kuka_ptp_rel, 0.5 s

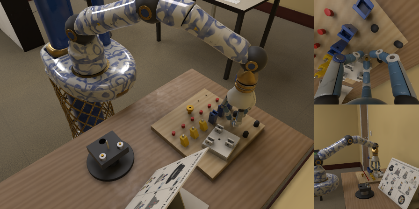R joints -21 59 4 55 -4 65 13, 630 239 70, 0 0 -100, 98 20 0, 17, tips 0 -16 145, 15 8 145, -14 8 145. Torso joints 571. Base. Camera 873 -322 704, -54 45 -71, 66 75 -2

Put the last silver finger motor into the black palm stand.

PTP_REL {A1 0.04, A2 -0.63, A3 0.02, A4 -0.55, A5 0.04, A6 1.19, A7 -0.08}
GRIP(1.8)
